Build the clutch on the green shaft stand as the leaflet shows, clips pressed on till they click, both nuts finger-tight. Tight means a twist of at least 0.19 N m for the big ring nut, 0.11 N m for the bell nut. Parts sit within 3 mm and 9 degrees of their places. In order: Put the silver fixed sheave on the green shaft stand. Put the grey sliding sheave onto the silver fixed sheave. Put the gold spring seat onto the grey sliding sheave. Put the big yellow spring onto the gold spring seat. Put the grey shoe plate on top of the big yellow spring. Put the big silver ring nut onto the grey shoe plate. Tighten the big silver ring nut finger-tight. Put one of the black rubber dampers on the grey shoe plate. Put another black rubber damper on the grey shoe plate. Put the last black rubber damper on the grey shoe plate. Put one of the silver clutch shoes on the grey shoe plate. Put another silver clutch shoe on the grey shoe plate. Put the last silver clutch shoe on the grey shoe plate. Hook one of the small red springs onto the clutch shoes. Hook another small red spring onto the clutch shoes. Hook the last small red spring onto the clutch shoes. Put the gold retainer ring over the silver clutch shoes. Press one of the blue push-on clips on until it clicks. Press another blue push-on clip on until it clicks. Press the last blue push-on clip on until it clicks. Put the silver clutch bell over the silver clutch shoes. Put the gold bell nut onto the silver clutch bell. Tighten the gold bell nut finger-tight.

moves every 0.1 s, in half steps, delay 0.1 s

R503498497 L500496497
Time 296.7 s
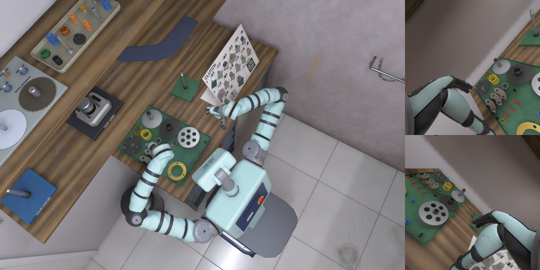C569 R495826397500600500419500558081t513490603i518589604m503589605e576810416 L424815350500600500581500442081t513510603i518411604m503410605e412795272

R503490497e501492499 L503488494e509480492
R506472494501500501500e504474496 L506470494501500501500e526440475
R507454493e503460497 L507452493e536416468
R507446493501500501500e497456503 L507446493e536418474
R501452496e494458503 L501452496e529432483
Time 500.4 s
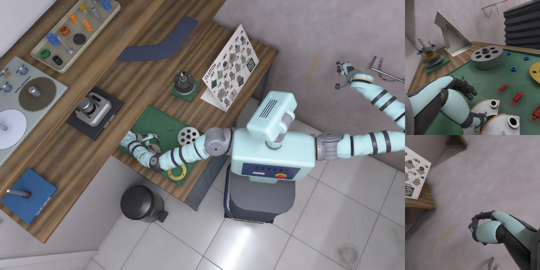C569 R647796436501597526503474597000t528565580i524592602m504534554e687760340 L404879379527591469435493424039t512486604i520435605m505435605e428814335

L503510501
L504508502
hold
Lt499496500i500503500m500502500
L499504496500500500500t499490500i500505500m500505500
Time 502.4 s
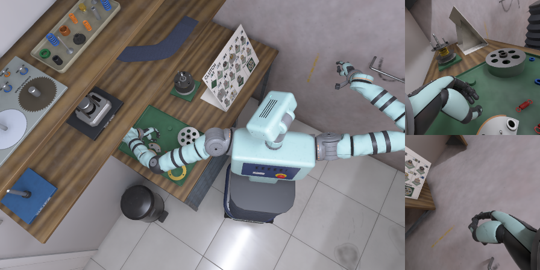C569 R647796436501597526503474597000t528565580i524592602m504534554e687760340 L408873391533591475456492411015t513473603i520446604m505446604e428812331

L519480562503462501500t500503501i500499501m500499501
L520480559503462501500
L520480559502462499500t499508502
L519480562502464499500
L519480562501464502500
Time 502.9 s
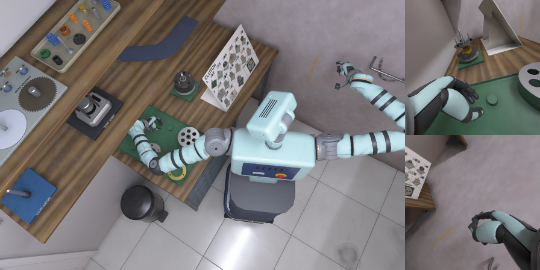C569 R647796436501597526503474597000t528565580i524592602m504534554e687760340 L413868408540591488489492401019t513476604i520445606m505445605e428811331

L521478560501462502500
L520478559503462501500
L520476559503464501500
L519472554502468499500
L513460537502476499500
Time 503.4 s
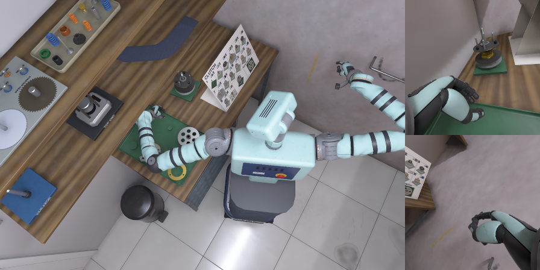C569 R647796436501597526503474597000t528565580i524592602m504534554e687760340 L419863425541591502522493403020t513477605i520445606m505444605e425805334

L508450526501484502500
L513456534501478502500
L519466550500470500500
L520470559500466500500
L521472560503464501500
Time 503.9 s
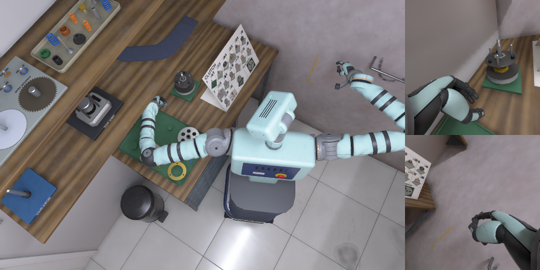C569 R647796436501597526503474597000t528565580i524592602m504534554e687760340 L422853437539591512545492411020t513477605i520445606m505444605e422792341

L521474560500464500500
L521474560500464500500e496480558
L520472559501462502500e498488559
L522472558502462499500e502488564
Re500500500 L520470559502462499500e504492567
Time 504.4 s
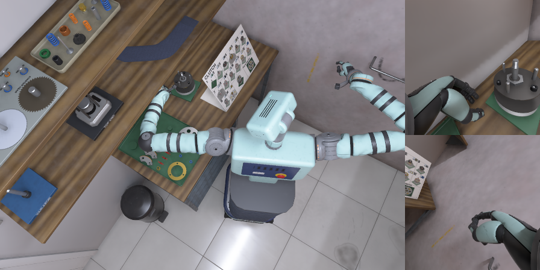C569 R647796436501597526503474597000t528565580i524592602m504534554e687760340 L428846454532592524572493431020t513477605i520445606m505444605e421786358

Re501500502 L520472559501464502500e508510569
L520470559501464502500e512532569
L520472559502464499500e517544573
L523476559502464499500e524552575
L523482557501466502500
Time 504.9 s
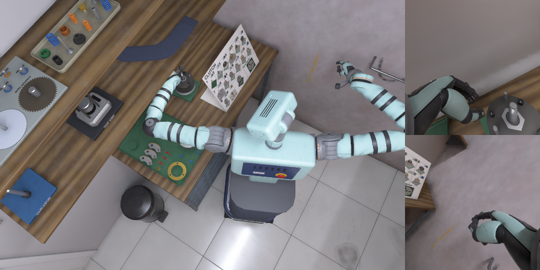C569 R647797436501597526503474597000t528565580i524592602m504534554e687760340 L433840471522591534591493460020t513477605i520445606m505444605e425794377

L517504539501478502500
L508528516501490502500
L503522501
hold
hold
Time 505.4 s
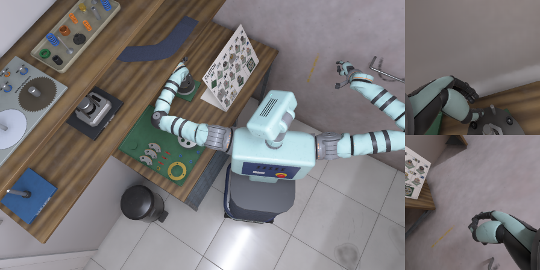C569 R647796436501597526503474597000t528565580i524592602m504534554e687759340 L436843479516592537596494473020t513477605i520445606m505444605e429801384

hold
L490488485500510500500t500502500i500498500m500498500
L479478468500522500500t500508500i500492500m500492500
L471480457501530497500t500509500i500491500m500491500
L467488450501534497500
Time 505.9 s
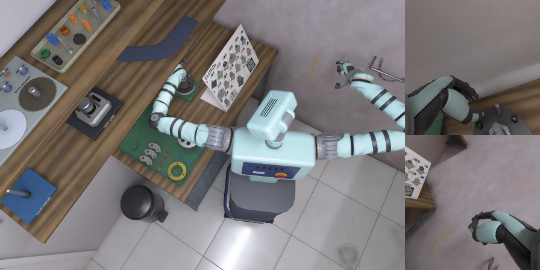C569 R647797436501597526503474597000t528565580i524592602m504534554e687759340 L433841474520592535593494463028t513481605i520440606m505440605e425794376

L466494448500536500500
L467494450500536500500
L468494452500536500500
L469496451500536500500e496472450
L468496449500536500500e494508448
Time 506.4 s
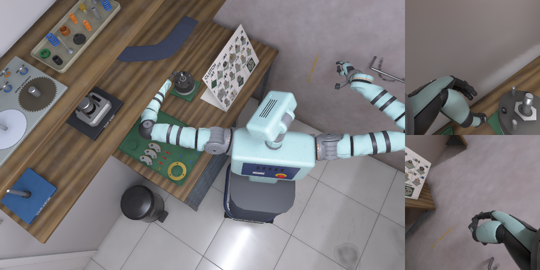C569 R647796436501597526503474597000t528565580i524592602m504534554e687760340 L424840461531591526575494434038t513486605i520435606m505435605e422779360

L464494447500536500500e494530448
L463494448500536500500e497544449
L466496448500538500500
L470498448500538500500
L472500447498536501500
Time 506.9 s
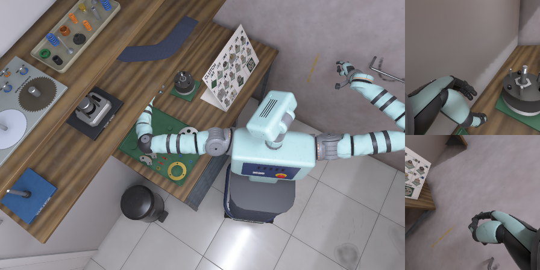C569 R647796436501597526503474597000t528565580i524592602m504534554e687759340 L414839447538591515548494413038t513486605i520435606m505435605e421790347

L475504445498536501500
L480510441500538500500
L487518434500538500500
L490524427498538501500
L493526425497538499500
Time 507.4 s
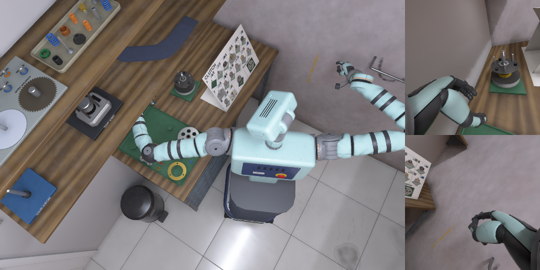C569 R647796436501597526503474597000t528565580i524592602m504534554e687759340 L408843431541591502516495401038t513486605i520435606m505435605e423800340

L495528424497536499500
L497530423498536501500
L498530425498538501500
L498532425496538501500
L495530424496538501500
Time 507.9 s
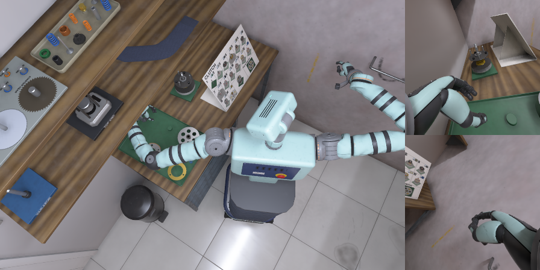C569 R647796436501597526503474597000t528565580i524592602m504534554e687759340 L406851410539591488481495402038t513486605i520435606m505435605e425806334

L495530424498538501500
L498530425498536501500
L498530425496536501500
L498530425496538501500
L497528430497534499500
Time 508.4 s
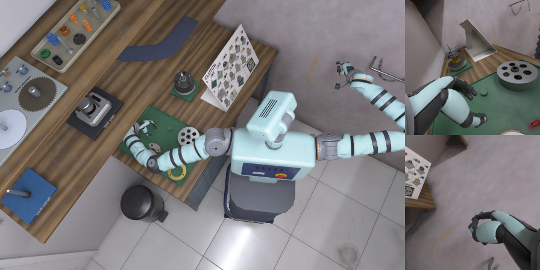C569 R647796436501597526503474597000t528565580i524592602m504534554e687759340 L404860389532591475450495414038t513486605i520435606m505435605e427808331

L497524442498530501500
L500512464497518502500
L501502487
hold
hold
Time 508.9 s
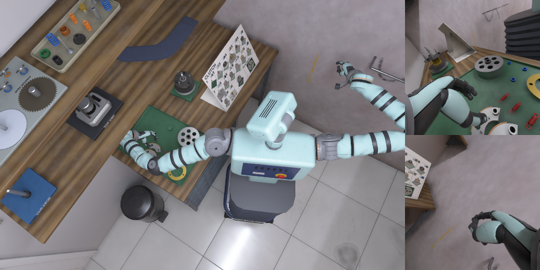C569 R647796436501597526503474597000t528565580i524592602m504534554e687760340 L404865378527591470436494424038t513486605i520435606m505435605e427808330

hold
hold
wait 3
L504522502500502500500
L505546504
L506556501500502500500
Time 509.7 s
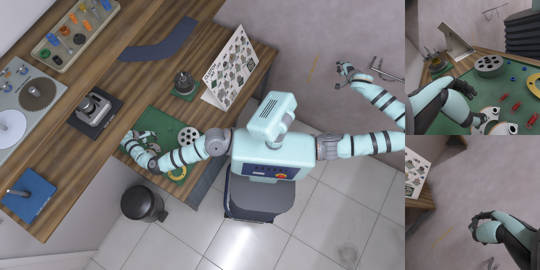C569 R647796436501597526503474597000t528565580i524592602m504534554e687760340 L404868379527591469435493424038t513486605i520435606m505435605e428811332

L506556501500504500500
L503542501
L503526501
L503516501
L503510501
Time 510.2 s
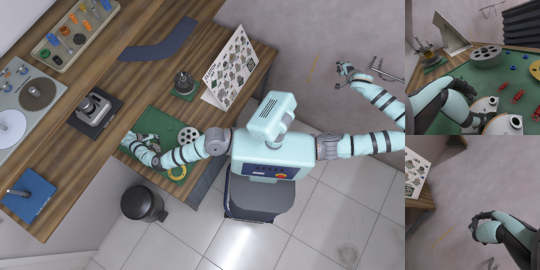C569 R647796436501597526503474597000t528565580i524592602m504534554e687759340 L405881379527591468434494425039t513486605i520435606m505435605e430818336

L503504501
L500500500t500498500i500504500m500503500
L499498498i500506500m500505500
L499496496i500506500m500505500
L499496496i500506500m500505500
